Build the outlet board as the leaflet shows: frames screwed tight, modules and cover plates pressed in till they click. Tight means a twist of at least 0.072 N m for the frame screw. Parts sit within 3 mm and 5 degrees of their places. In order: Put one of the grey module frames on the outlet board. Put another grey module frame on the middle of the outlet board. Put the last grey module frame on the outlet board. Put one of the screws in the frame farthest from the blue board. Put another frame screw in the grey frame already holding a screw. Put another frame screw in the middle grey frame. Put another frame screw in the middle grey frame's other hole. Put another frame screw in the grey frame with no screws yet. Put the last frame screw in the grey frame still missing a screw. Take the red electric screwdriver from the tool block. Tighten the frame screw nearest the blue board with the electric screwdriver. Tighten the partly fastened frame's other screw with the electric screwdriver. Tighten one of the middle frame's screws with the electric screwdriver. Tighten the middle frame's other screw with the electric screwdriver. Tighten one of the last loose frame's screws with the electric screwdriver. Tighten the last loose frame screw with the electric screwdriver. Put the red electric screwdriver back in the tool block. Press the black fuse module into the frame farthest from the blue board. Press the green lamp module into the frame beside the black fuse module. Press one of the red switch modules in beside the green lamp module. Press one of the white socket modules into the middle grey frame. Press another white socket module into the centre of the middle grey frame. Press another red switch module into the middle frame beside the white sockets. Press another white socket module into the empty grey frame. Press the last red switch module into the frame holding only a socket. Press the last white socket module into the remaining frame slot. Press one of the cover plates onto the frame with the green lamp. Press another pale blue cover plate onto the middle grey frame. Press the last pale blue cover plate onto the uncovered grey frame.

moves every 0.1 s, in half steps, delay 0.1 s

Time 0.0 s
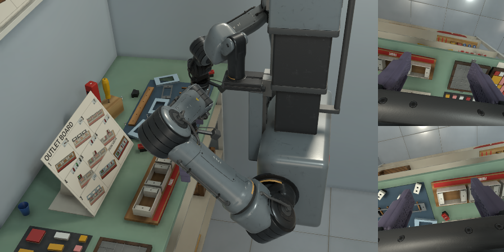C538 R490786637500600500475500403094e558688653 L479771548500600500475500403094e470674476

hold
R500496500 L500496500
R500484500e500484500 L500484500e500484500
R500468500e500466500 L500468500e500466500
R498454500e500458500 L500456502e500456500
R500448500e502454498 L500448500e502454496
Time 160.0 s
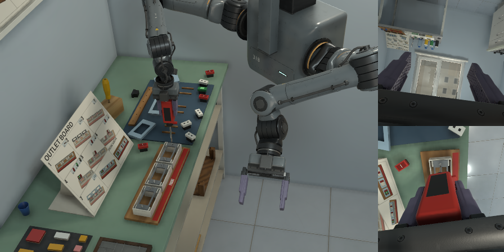C538 R457794652500600499598499483046e449701721 L525743479477550416596500473094e596665514

R477488429500514500500e479464424
R476494421500514500500e480472416
R477498427500512500500e485482424
R483510448500508500500
R491516471
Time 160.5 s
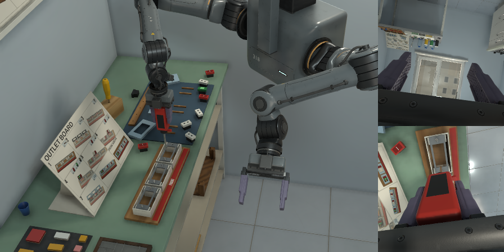C538 R452789636500600500596500473046e444693702 L525743478477550416596500473094e595665514

R495512489
hold
R500498500
hold
R500498500500502500500
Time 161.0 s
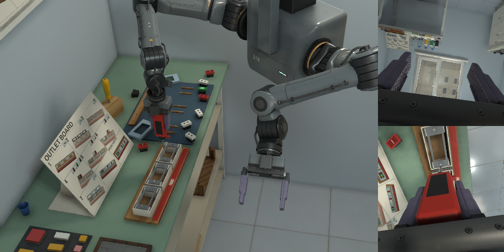C538 R450792630500600500596500471046e444694698 L525743479477550416596500473094e596665514

hold
R500500500
R500504500
R500506502500502502500
R500508502
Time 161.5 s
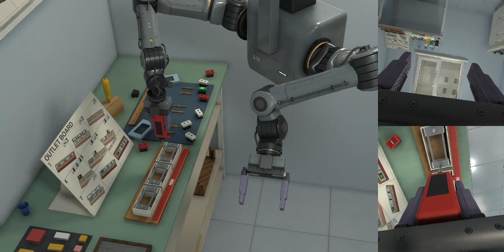C538 R450793630500600500595500470046e443695698 L525743479477550416596500473094e596665514

R498506500
R498504500
R500504500
R500506500
R500508500
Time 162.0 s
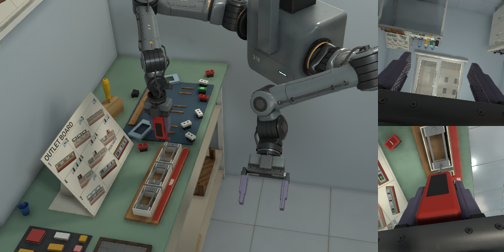C538 R450795630500600500595500469046e443696697 L525743479477550416596500473094e596665514

R500510500
R500510500
R502514500
hold
hold
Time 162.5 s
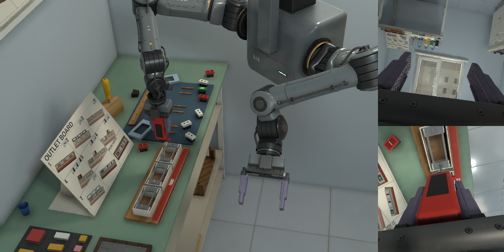C538 R450796630500600500595500469046e443696697 L525743479477550416596500473094e595665514

R502516502
hold
hold
hold
R502516502
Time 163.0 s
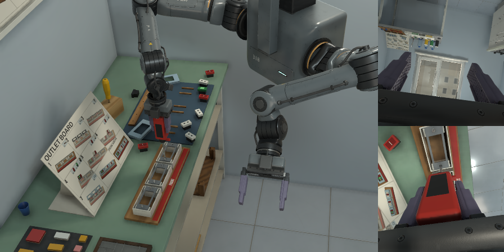C538 R450796630500600500595500469046e443697697 L525743479477550416596500473094e595665514

hold
hold
R502516502
hold
hold
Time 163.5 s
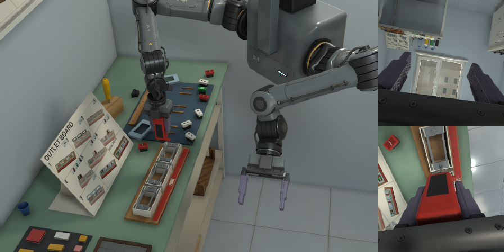C538 R451796630500600500595500470046e443697697 L525743479477550416596500473094e595665514

R502516502
hold
hold
R502516502
hold
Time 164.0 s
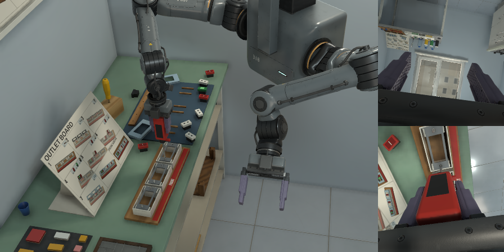C538 R450796630500600500595500469046e443697697 L525743479477550416596500473094e596665514

hold
R502516502
hold
R502516502
hold
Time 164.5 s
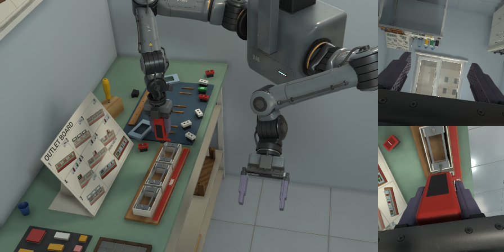C538 R450797630500600500595500469046e443697697 L525743479477550416596500473094e596665514

hold
hold
R502514502
hold
hold
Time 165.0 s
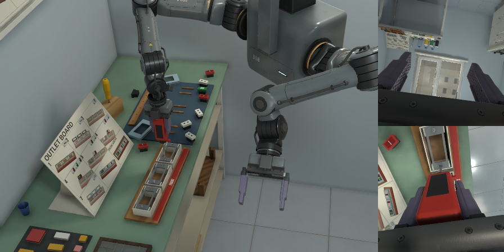C538 R451797630500600500596500470046e443697697 L525743479477550416596500473094e596665514

hold
hold
hold
hold
hold
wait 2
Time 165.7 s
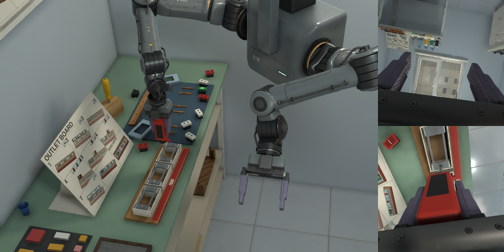C538 R451797630500600500596500471046e443697697 L525743479477550416596500473094e596665514

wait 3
R500506500
R500500500498502500500
R500496500498496500500
R500496500500488500500
R500492498500486500500
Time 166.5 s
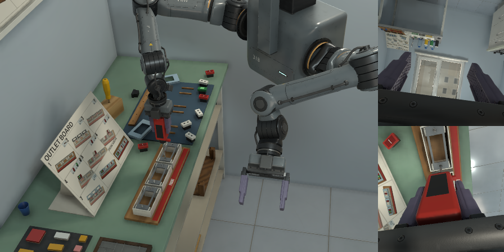C538 R451797630500600500596500473046e443697697 L525743479477550416596500473094e596665514

R500490500500486500500
R500488500
R500484500
R497474494
R494466483500504500500e503476488
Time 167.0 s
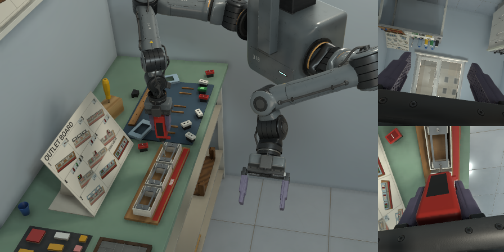C538 R451794630500600500598500481046e443696697 L525743479477550416596500473094e596665514

R489474467500512500500
R486490456500518500500
R489508465500514500500
R492516481
R497510494498502500500
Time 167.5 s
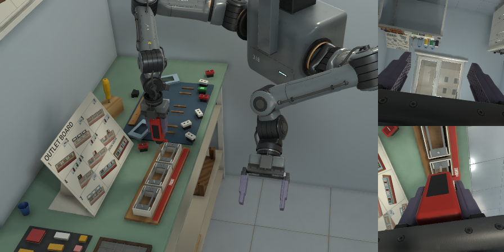C538 R448791622500600500596500471046e443693690 L525743478477550416596500473094e595665514

hold
hold
hold
R498504500502500500500
R498510500
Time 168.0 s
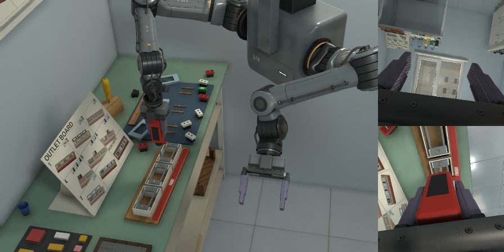C538 R448792621500600499595500470046e443694690 L525743479477550416596500473094e596665514

R500510498
R500506500
R500506500
R500506500
R500506500
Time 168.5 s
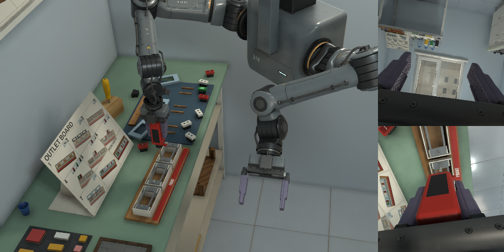C538 R448795621500600500595500470046e443696688 L525743479477550416596500473094e596665514

R500506500
R500506500
R500508500
R502510502
R502512502
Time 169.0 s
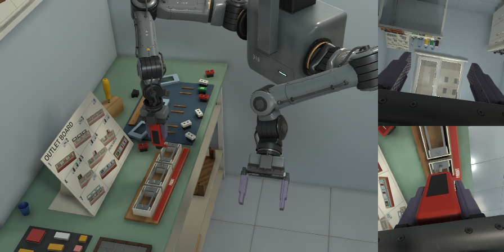C538 R448796621500600500595500470046e443697688 L525743479477550416596500473094e596665514

R502514502
hold
hold
hold
R504514500
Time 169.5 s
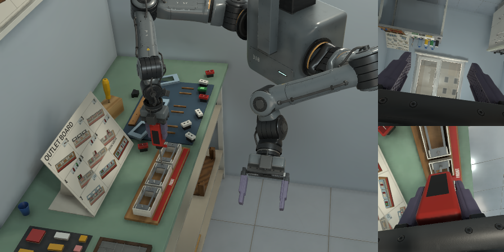C538 R448796621500600500596500470046e443697688 L525743479477550416596500473094e595665514

hold
hold
R502514502498502500500
hold
hold
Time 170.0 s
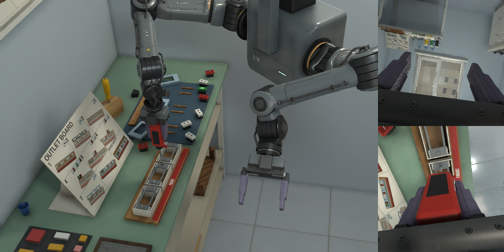C538 R448796621500600500595500470046e442697687 L525743479477550416596500473094e595665514

R504514502
hold
R504516502
hold
hold
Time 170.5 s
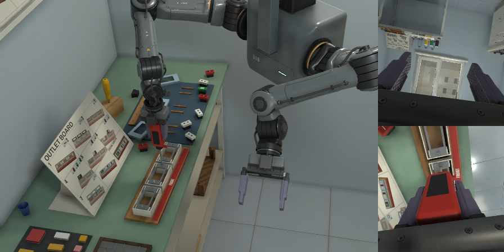C538 R448797621500600500595500470046e442697688 L525743479477550416596500473094e596665514

hold
hold
R504516502
hold
R502516500
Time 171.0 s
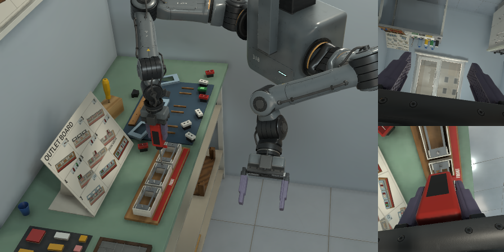C538 R448797621500600500595500470046e442697688 L525743479477550416596500473094e596665514

hold
R504516502
R504516502
hold
hold
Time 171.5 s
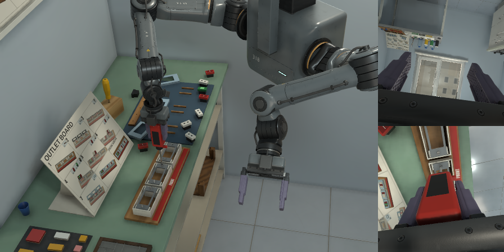C538 R448797621500600500596500471046e442697687 L525743479477550416596500473094e596665514

hold
hold
hold
hold
hold
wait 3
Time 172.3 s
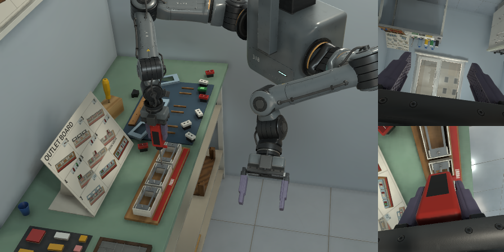C538 R448797621500600500596500471046e442697687 L525743479477550416596500473094e596665514

hold
R502508502
R500502500498502500500
R500498500498496500500
R500498500500488500500e500492500
R500494500500484500500
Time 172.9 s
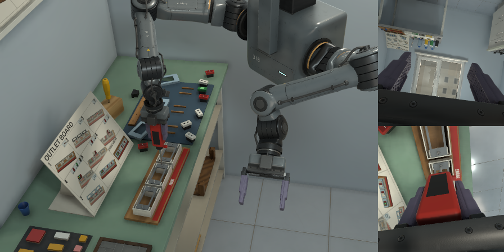C538 R448797621500600500596500474046e442697688 L525743479477550416596500473094e596665514

R500490498500486500500
R500488500
R500484498
R497474492
R492468479500502500500
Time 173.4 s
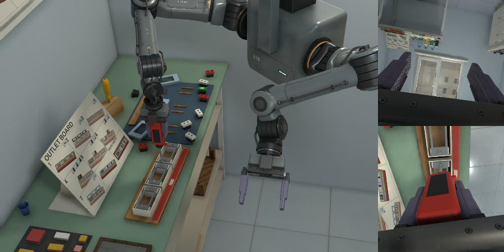C538 R448794621500600500598500481046e443695688 L525743479477550416596500473094e595665514

R485474452500508500500
R477484427500512500500e504492434
R476494419500514500500e507496424
R477502427500512502500e509506431
R485512450498508502500e507514450
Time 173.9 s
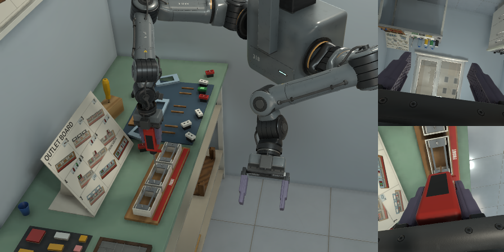C538 R443789605500600500596500472046e444693675 L525743478477550416596500473094e595664514

R493518471e505510470
R497512488
hold
hold
R498502504
